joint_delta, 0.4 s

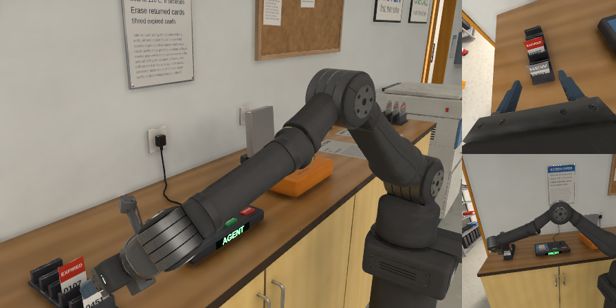R joints -78 59 49 -53 69 97, 340 700 114, 77 0 -64, 0 -100 0, 76. Camera -193 1010 532, 60 -74 -31, -78 -63 -1

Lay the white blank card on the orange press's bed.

R527530484493471496490
